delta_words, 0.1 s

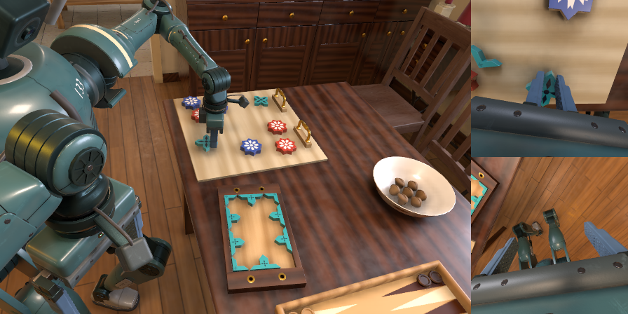R -137 412 211, 0 100 0, -42 0 -91, 110. L -15 660 774, 0 100 0, 5 0 -100, 20. Base. Camera 701, 5 68 73, 100 -8 0

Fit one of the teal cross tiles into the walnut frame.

R right 0 L right 10 up 18 near 22 tipaway 0 close 8 B500500500
